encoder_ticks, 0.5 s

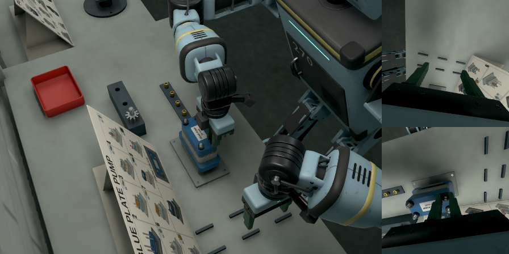R joints 115 3 -85 86 -90 95 -97, 459 60 138, 0 0 -100, -1 100 0, 17. L joints 120 60 -82 106 97 -102 -42, 473 325 197, 0 0 -100, 100 1 0, 78. Torso joints 430. Base. Camera 775 598 992, -26 -55 -79, -90 44 -1
3355,2084,1076,3028,1026,3124,940,17,3419,2728,1111,3257,3151,888,1571,78,430,0,0,2048

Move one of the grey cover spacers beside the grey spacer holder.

3395,2124,1113,3051,1067,3167,929,0,3419,2726,1110,3256,3151,887,1572,78,430,0,0,2048
